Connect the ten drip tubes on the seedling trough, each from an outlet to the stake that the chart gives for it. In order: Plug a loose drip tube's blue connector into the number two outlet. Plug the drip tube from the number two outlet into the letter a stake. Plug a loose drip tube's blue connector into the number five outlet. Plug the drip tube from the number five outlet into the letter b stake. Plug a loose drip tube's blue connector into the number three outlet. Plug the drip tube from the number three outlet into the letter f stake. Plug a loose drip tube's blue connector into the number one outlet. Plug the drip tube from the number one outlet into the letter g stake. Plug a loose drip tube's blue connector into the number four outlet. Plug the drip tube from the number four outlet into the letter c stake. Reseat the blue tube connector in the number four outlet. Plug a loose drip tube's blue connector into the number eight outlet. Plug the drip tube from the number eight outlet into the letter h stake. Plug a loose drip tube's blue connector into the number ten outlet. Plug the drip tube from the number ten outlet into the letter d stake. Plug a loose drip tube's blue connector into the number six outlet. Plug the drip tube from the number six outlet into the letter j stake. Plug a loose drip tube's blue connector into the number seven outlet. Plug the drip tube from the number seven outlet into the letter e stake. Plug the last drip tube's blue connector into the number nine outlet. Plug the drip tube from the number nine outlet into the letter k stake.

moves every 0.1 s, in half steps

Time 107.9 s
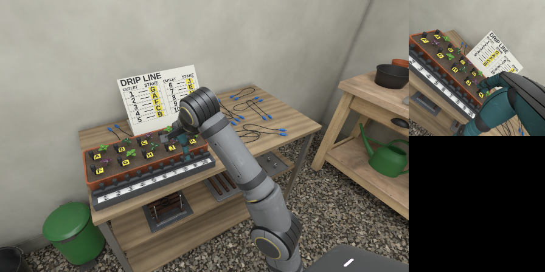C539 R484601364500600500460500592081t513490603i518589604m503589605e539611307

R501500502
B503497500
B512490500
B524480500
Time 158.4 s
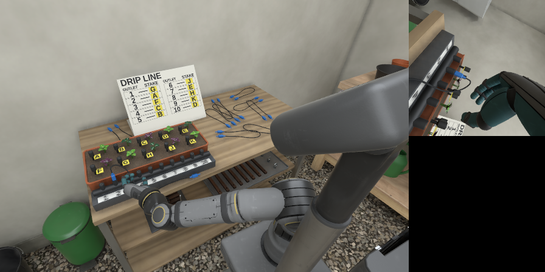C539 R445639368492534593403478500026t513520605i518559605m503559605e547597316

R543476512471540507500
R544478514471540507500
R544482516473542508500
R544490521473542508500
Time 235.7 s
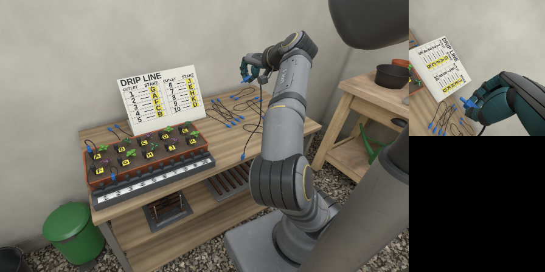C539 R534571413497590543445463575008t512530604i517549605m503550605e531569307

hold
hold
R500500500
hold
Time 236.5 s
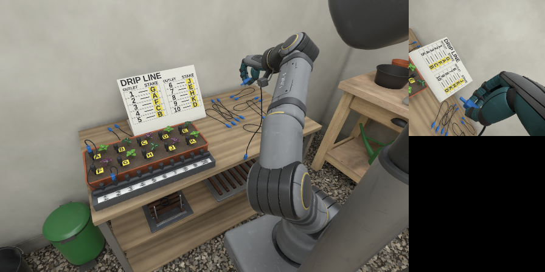C539 R534571410497591542445463575008t512530604i517549605m503550605e531571305

hold
hold
B499503500
B495512500
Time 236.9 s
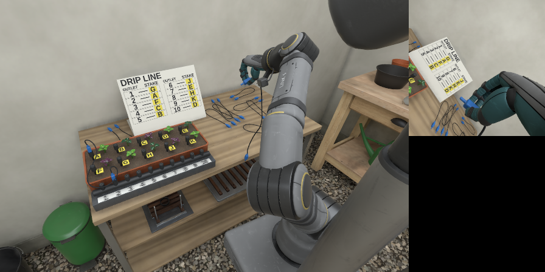C539 R534571410497591542445463575008t512530604i517549605m503550605e530571305

R501500502 B489525500
B482538501
B477548501
B474555501
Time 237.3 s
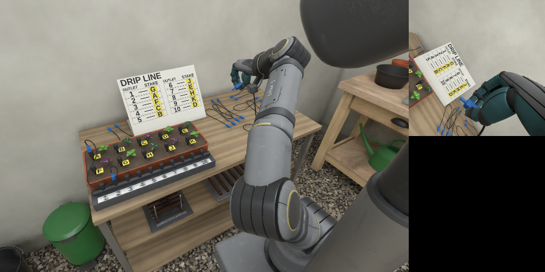C539 R524571399497591542445463575008t512530604i517549605m503550605e521570294

B473560501
Rt502517494m501493497 B472561501
B473558501
B476551500
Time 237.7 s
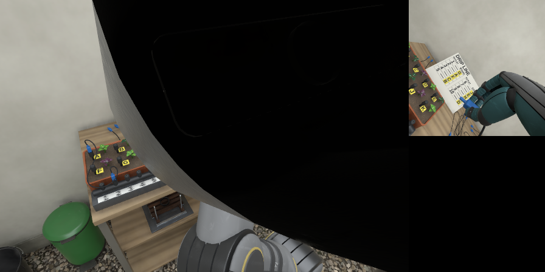C539 R506571379497591542445463575008t512529604i517549605m504550605e504571275

B481542500
B486530500
B493517501
hold
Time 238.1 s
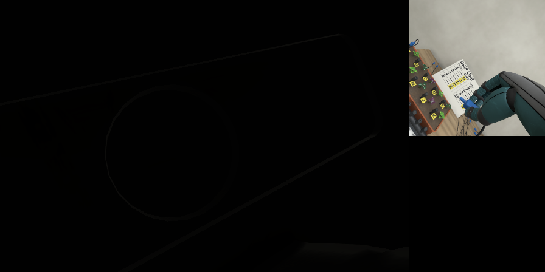C539 R497571368497591542445463575008t512529604i517549605m504550605e494570264

hold
hold
hold
hold
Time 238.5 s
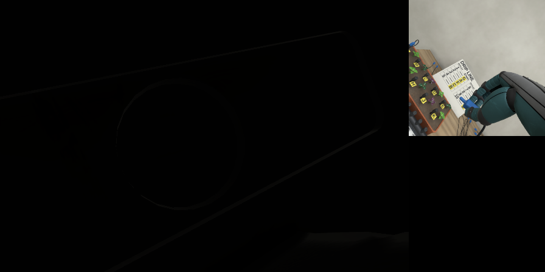C539 R497571369497591542445463575008t512529604i517549605m504550605e494571264

hold
hold
hold
hold
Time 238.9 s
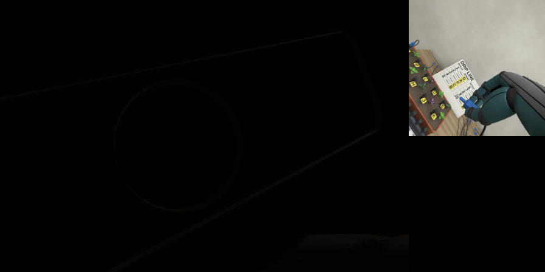C539 R497571369497591542445463575008t512529604i517549605m504550605e494571264

hold
hold
hold
hold
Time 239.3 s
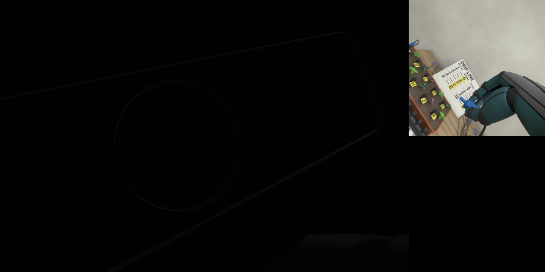C539 R497571369497591542445463575008t512529604i517549605m504550605e494571264

hold
hold
hold
hold
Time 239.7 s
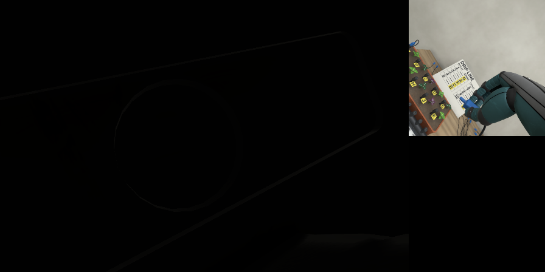C539 R497571369497591542445463575008t512529604i517549605m504550605e494571264

hold
hold
hold
hold
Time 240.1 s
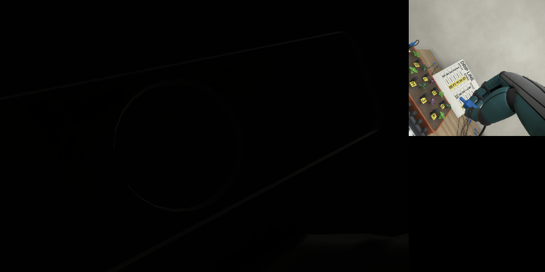C539 R497571369497591542445463575008t512529604i517549605m504550605e494571264

hold
hold
hold
hold
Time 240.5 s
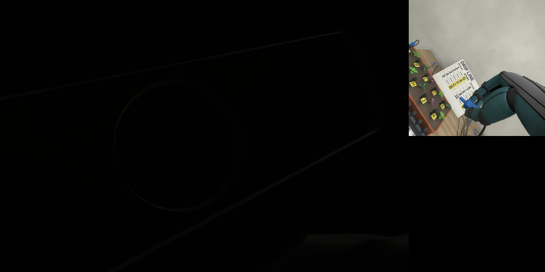C539 R497571369497591542445463575008t512529604i517549605m504550605e494571264

hold
hold
hold
hold
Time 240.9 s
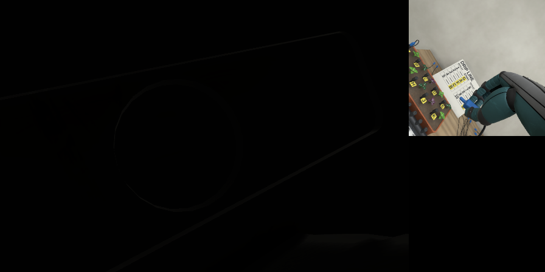C539 R497571369497591542445463575008t512529604i517549605m504550605e494571264

hold
hold
hold
hold
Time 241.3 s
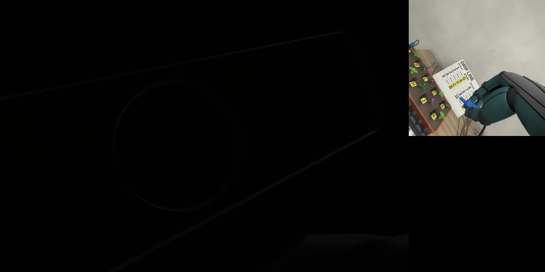C539 R497571369497591542445463575008t512529604i517549605m504550605e494571264

Rt503518493i500489496
hold
hold
hold
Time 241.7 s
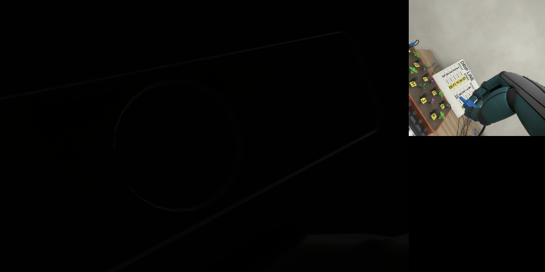C539 R497571369497591542445463575008t513529604i518549605m504550605e494571264

hold
hold
hold
hold
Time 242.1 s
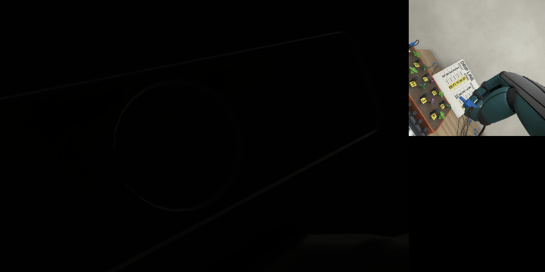C539 R497571369497591542445463575008t513529604i518549605m504550605e494571264

hold
hold
hold
hold
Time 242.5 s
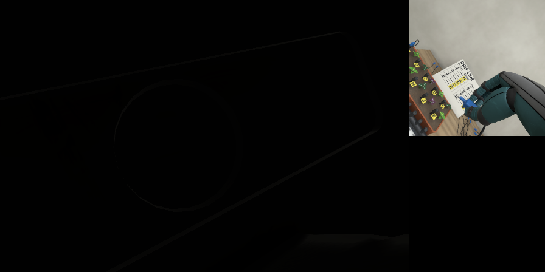C539 R497571369497591542445463575008t513529604i518549605m504550605e494571264

hold
hold
hold
hold
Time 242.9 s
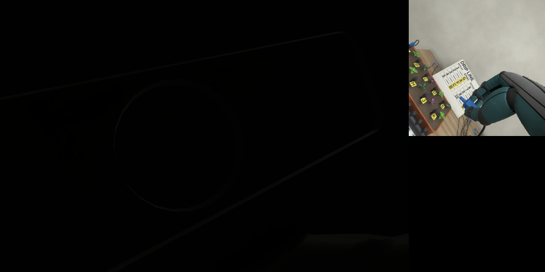C539 R497571369497591542445463575008t513529604i518549605m504550605e494571264

hold
hold
hold
hold
R494510502504498499500
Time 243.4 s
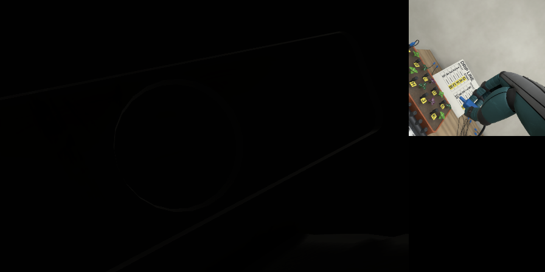C539 R497571369497591542445463575008t513529604i518549605m504550605e494571264

R484524503507494496500
R471544500515488494500
R458558500520484490500
R448574499526478488500e485536456
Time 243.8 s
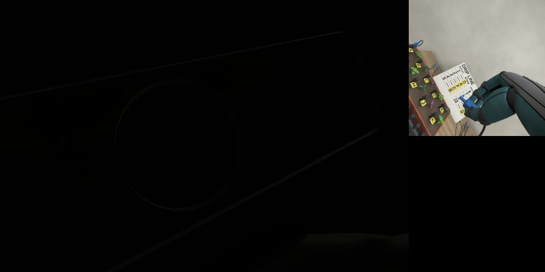C539 R492577369497587548439460569007t513529604i518549605m504550605e493573260

R441582498528476488500e478542461
R437590500532474487500t501517494m500493496e473548464
R438592501533474484500e474548468
R440590503535474484500e474546474
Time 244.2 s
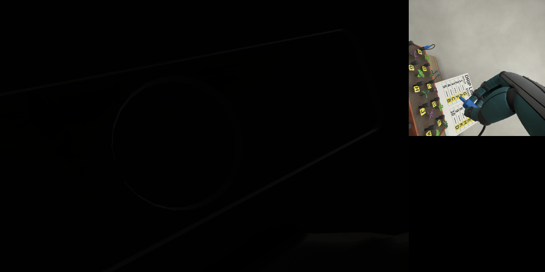C539 R482590369496579561428455553007t513529604i518549605m504549604e490579255

R447582505535472484500
R455572509535470484500
R462564511535470484500
R465556515537470483500
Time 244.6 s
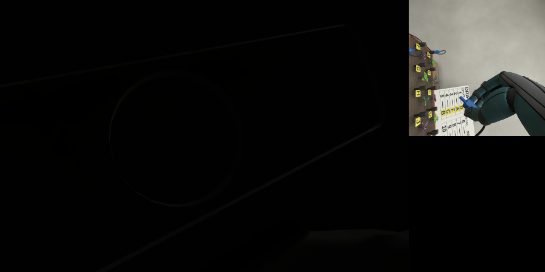C539 R475601370492567574417454532007t513529604i518549605m503549604e487583253

R467554516537470483500
R468550518537470485500
R468550520537470485500
R470548519537470485500
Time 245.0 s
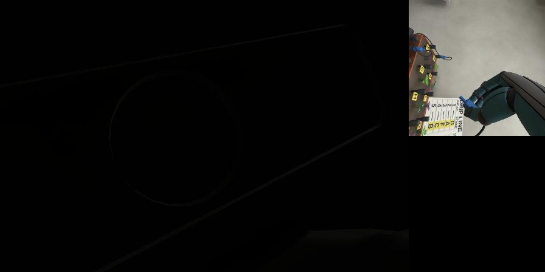C539 R469608373485553583410457511007t513529604i518549605m503549604e484585257

R470548519539468482500
R470548519539468482500
R469550522537468483500t501518493m500495498e462530563
R467550522537468483500
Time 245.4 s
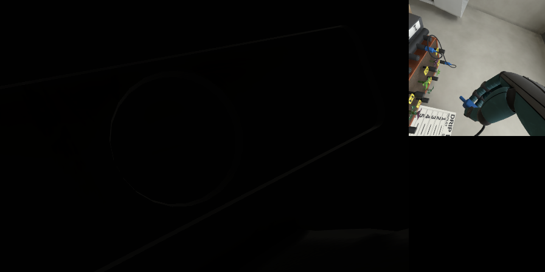C539 R464615376475538589407466488007t513529604i518549605m503549604e478587265

R467552522537470483500
R467554524537470483500
R467560529537470483500e473532579
R465568537535470484500e478528590
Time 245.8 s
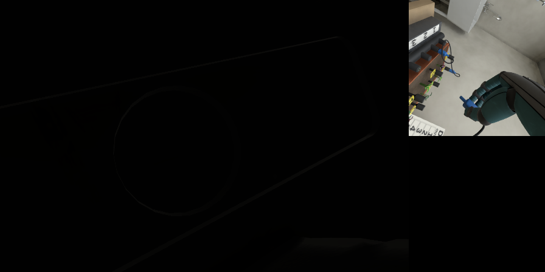C539 R459622379465525590407477470007t513529604i518549605m503549604e473593275

R463576546533470486500e486524600
R463582552532472487500e494522608
R462586557528476488500e503520610
R466584556524480489500e506520600
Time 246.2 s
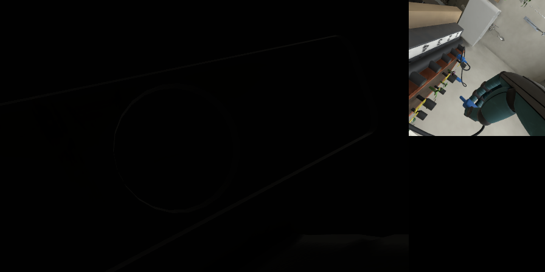C539 R452635387452511587412492453007t513529604i518549605m503549604e472597291

R471580550519484492500e509522589
R478568538e512516569
R484556525
R492536515
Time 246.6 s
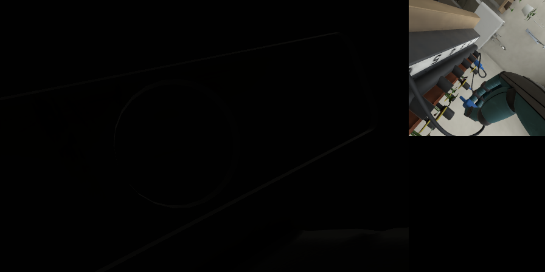C539 R448645393447507585415498447007t513529604i518549605m503549604e473600303

hold
hold
hold
hold
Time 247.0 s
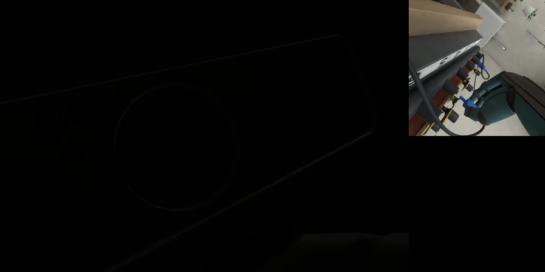C539 R448647393447507585415498447007t513529604i518549605m503549604e473601304

Rt500518494
hold
hold
R501498498
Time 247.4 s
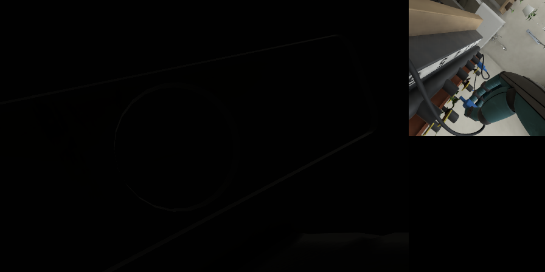C539 R448647393447507585415498447007t513529605i518549605m503549604e473601304

hold
hold
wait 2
R501500502
R501502502502500499500
